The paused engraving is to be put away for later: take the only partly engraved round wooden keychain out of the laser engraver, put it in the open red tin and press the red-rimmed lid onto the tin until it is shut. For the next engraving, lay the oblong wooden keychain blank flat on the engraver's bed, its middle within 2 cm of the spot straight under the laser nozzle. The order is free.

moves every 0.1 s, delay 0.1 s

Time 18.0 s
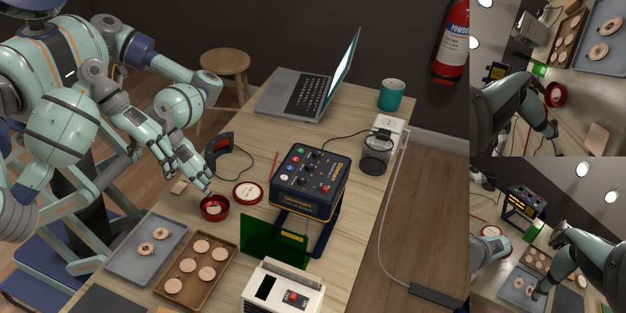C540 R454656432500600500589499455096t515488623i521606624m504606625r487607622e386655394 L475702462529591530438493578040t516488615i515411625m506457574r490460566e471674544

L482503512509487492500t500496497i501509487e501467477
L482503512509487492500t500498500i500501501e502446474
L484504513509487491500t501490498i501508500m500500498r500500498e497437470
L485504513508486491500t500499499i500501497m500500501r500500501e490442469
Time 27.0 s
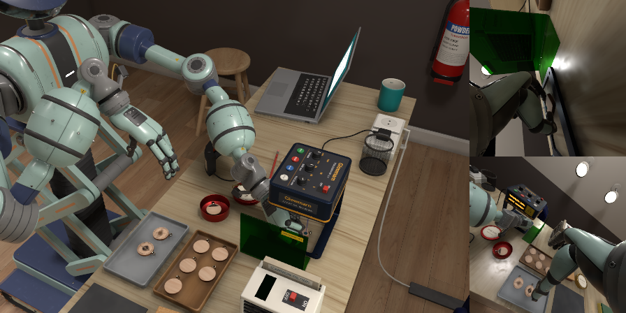C540 R454656432501600500589499455096t515488623i521606624m504606625r487607622e385655393 L541717431580560502499498600016t516478607i518438608m507456566r490458559e469653528

L500504502e488517487
Le491512491
hold
hold
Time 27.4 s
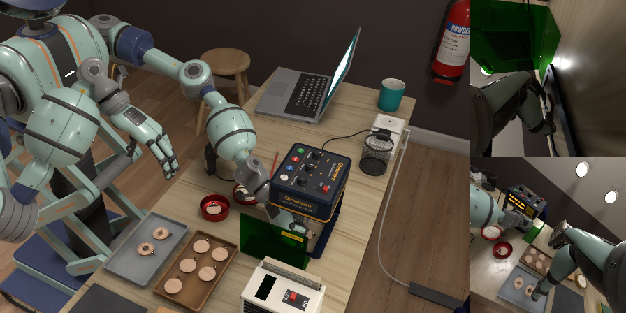C540 R454656432501600500589499455096t515488623i521606624m504606625r487607622e385655393 L543717430580560502499498600016t515478607i518438608m507456565r490458558e467657525

L495501505i501504499
Lt501500500i500501500e493510494
L495500505t500501500i500499500
L495499506e495512496
L495497505t500501500i500499500e494511496
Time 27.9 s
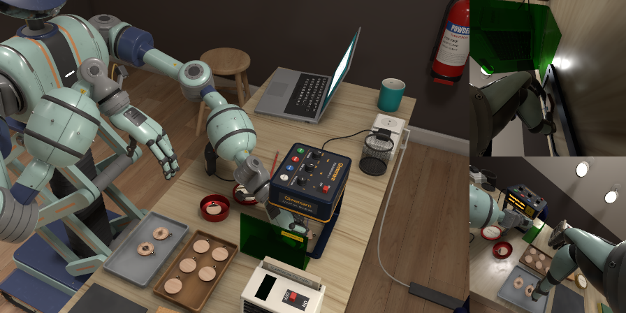C540 R454656432501600500589499455096t515488623i521606624m504606625r487607622e386655394 L543717429580560502499498600016t515478607i518437608m507456565r490458558e467657525

L494497506t500502500i500499500e496509496
L488495507t499504500i499497500e500505505
L480493511t500506501i499491500m500501504r500501503
L473490515t500506502i498489500m500500506r500501505
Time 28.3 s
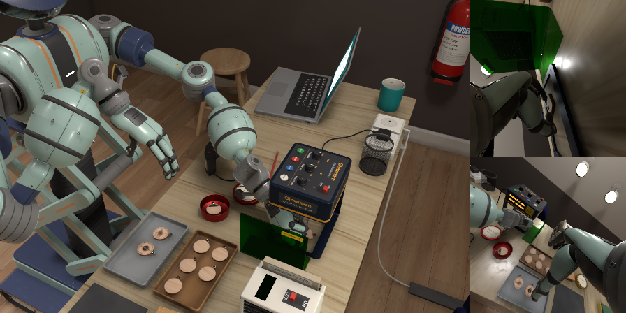C540 R454656432500600500589499455096t515488623i521606624m504606625r487607622e385655393 L542716430580560502499498600020t515480607i518435608m507456565r490458558e468659528

L468486518t501503500i499491499m500500506r500501505
L464483521500500500500t501500499m500500505r500501505
L462482523t501498498m500500504
L469485519500500500500t501497499e507493515
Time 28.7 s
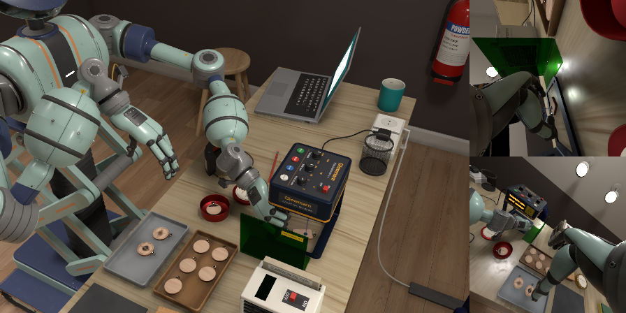C540 R454656432500600500589499455096t515488623i521606624m504606625r487607622e385655393 L529711437580560502499499600030t515485608i516424607m507456571r490459563e475655541

L478490512r500500501
L488496506
hold
L498499501
